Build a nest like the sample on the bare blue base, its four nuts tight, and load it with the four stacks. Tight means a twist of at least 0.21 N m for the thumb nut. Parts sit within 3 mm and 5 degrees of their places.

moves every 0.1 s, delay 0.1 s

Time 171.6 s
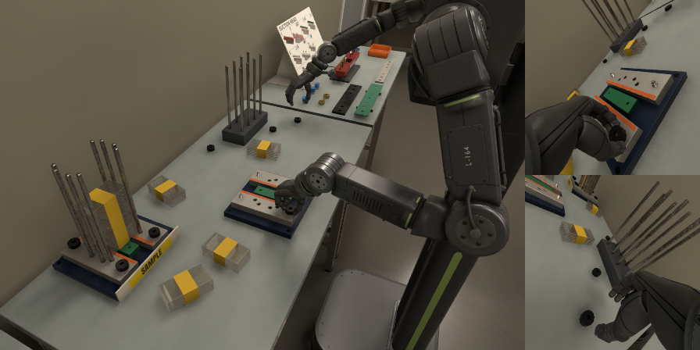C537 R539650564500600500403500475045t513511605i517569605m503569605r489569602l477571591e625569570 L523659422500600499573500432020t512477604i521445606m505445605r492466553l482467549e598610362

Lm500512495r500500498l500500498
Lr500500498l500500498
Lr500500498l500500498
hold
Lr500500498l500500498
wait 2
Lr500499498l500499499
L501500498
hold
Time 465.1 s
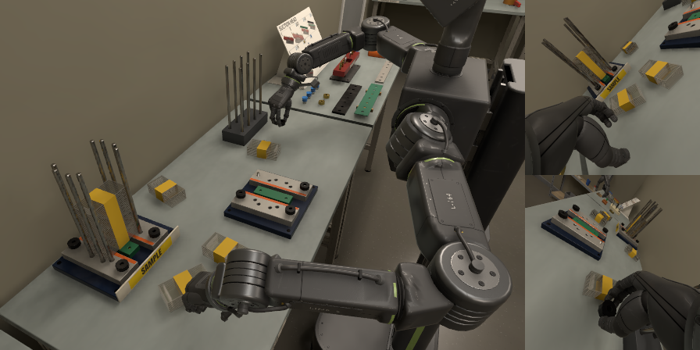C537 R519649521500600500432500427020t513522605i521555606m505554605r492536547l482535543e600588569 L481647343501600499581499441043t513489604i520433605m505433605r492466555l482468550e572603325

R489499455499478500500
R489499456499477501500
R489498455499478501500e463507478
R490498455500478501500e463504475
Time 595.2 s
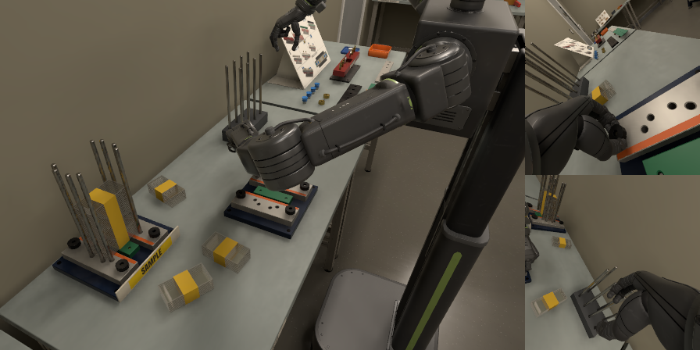C537 R522588532500600500400500502038t513514604i520565606m505565605r492534555l482533550e612534567 L500659463499600500475500403019t516477604i518444606m505446605r492464547l482465543e513586376

Lt496467484i499522491m500514493
hold
hold
L502500498500508500500
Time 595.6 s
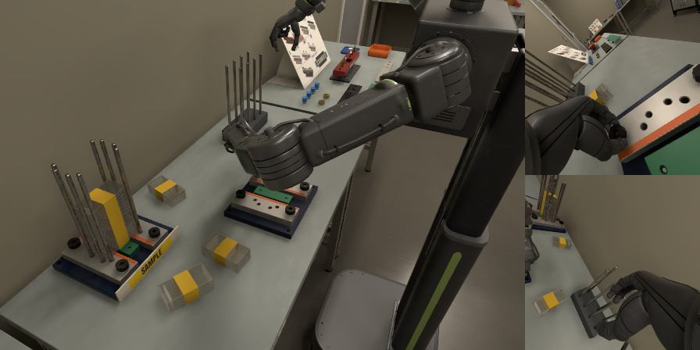C537 R521589532500600500400500502038t513514604i520565606m505565605r492534555l482533550e611534567 L500659463499600500468500405018t517476604i520444606m505447605r492464547l482465543e512586377

L502500498500515500500t495468485i497521492
L502499498500514500500
hold
hold
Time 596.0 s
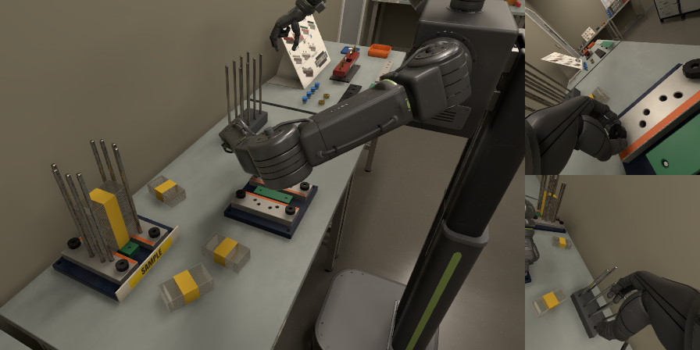C537 R522589532500600500400500502038t513514604i520565606m505565605r492534555l482533550e612534567 L500659463499600500458500409018t517476604i523445606m505447605r492464547l482465543e512587379

Lt494468485i494519493
hold
hold
L502500499500507500500t494468485i496521492e498499507
L502500499500512500500
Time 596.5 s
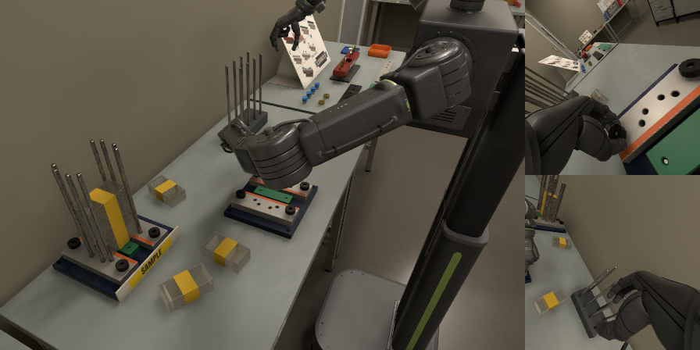C537 R522588532500600500400500502038t513514604i520565606m505565605r492534555l482533550e612534567 L500659463499600500456500410018t516476604i521444606m505446605r492464547l482465543e512587379

L502499499500511500500
L502499499
hold
hold
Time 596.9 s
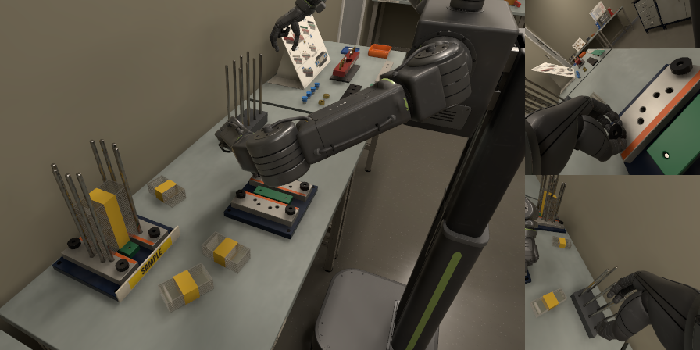C537 R521589532500600500400500502038t513514604i520565606m505565605r492534555l482533550e611534567 L500659463500600501447500415017t516476604i524446606m505446605r492464547l482465543e512587381

hold
Lt498476491i494514495m500512495
Lt497491498i497505499m500504499
Lt500501500i501500500m500499500
Lt500501500i501499500
L501500499500501500500t499501500i501499500m501498500
Lt499502500i500498500m501498500
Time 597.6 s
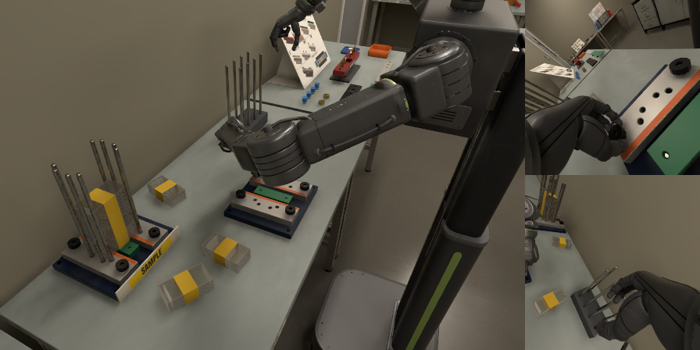C537 R522588532500600500400500502038t513514604i520565606m505565605r492534555l482533550e611534567 L500659463500600500447500416021t517478605i525445606m504444605r492464547l482465543e512587381

Lt498505500i500493499m501494500r500500501l500501501
Lt497510499i498489499m501488499r500501504l500500502
Lt497508500i497490500r500501503l500502504
Li497495500m500495500r500501506l500501502
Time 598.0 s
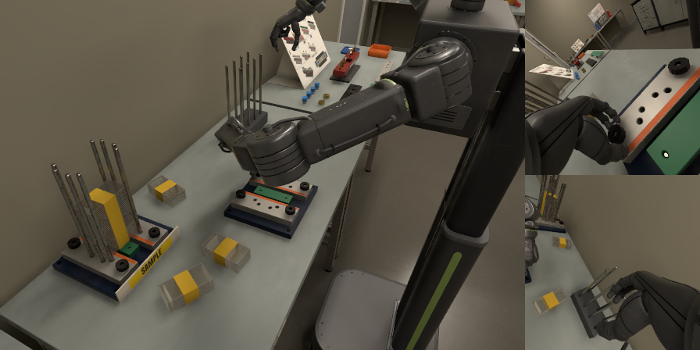C537 R522588532500600500400500502038t513514604i520565606m505565605r492534555l482533550e611534567 L500659463500600500446500416037t514485604i524436605m505435605r492465550l482465544e512587382

Li497498500r500501504l501501504
Li498500500r500501504
Lm500501500r500500502l501501503
Ll500500501
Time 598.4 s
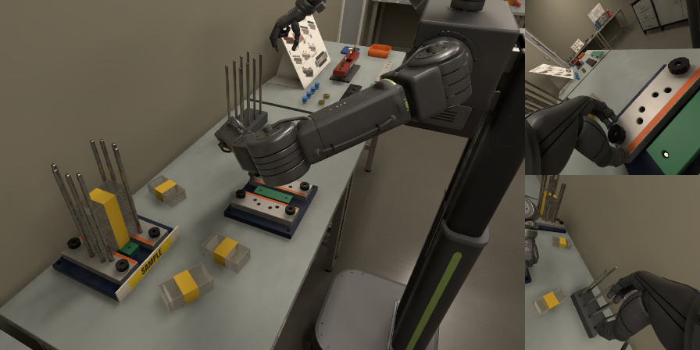C537 R522588532500600500400500502038t513514604i520565606m505565605r492534555l482533550e611534567 L500659463500600500446500416043t513489605i520433605m505433605r492466555l482467549e512587382

Ll500500501
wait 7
L501497500
L501494500
L502488499
L504485498
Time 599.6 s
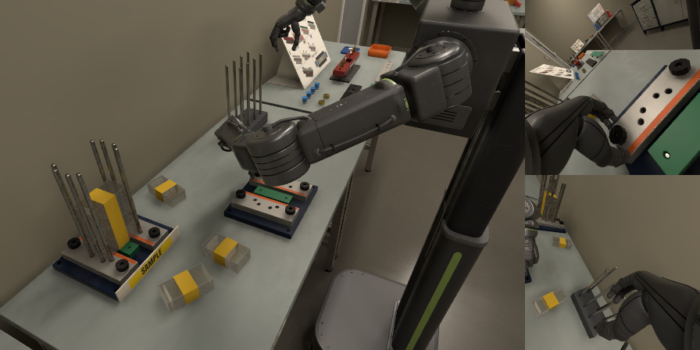C537 R522588532500600500400500502038t513514604i520565606m505565605r492534555l482533550e611534567 L500658463500600501446500416043t513488605i520433606m505433605r492466556l482467550e511587382

L511484494
L519486490
L530491485500499500500
L539495482
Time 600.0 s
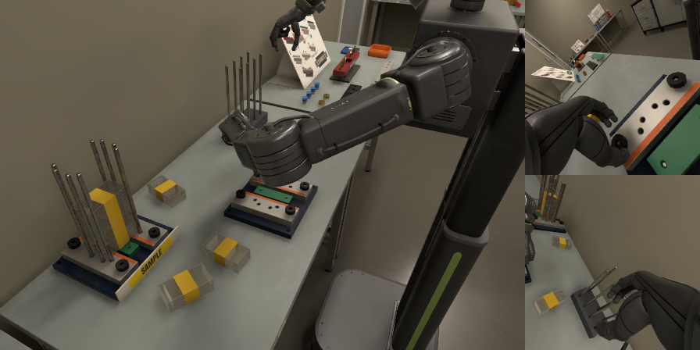C537 R522589532500600500400500502038t513514604i520565606m505565605r492534555l482533550e611534567 L504653461499600501446500416043t513488605i520433606m505433605r492466556l482467550e512584378

L544497480500498500500e508492475
L546497479
L546498479
L545500479500499499500
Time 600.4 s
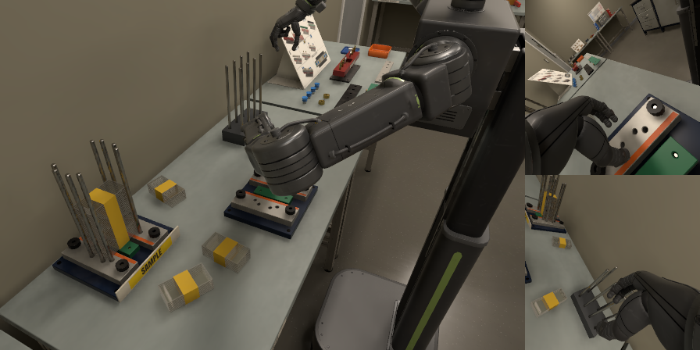C537 R522588532500600500400500502038t513514604i520565606m505565605r492534555l482533550e611534567 L519652455498600500448500415043t513488605i520433606m505433605r492466556l482467550e514582369

L540502481
L533503484500499499500
L522505489
L512505494
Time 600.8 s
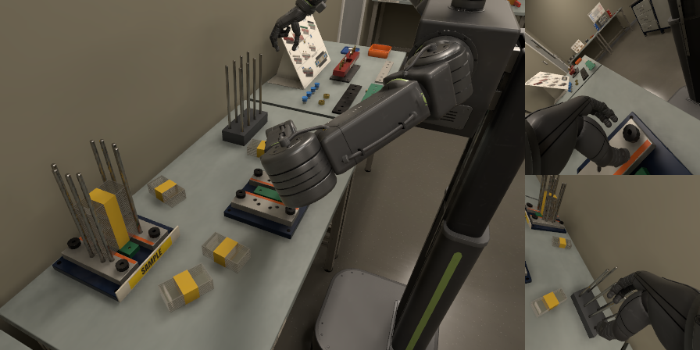C537 R522588532500600500400500502038t513514604i520565606m505565605r492534555l482533550e611534567 L532653449499600501449500414043t513488605i520433606m505433605r492466556l482467550e518581362

hold
L503501499
hold
hold
hold
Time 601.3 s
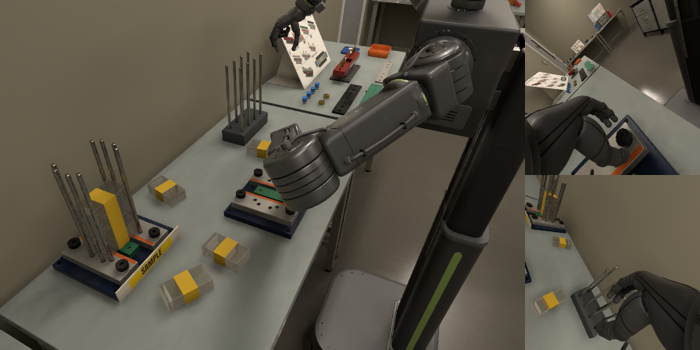C537 R521589532500600500400500502038t513514604i520565606m505565605r492534555l482533550e611534567 L534654448499600500449500414043t513488605i520433606m505433605r492466556l482467550e519582360

hold
L501503499500498500500
L501507499500496500500
L502511499
L502512499
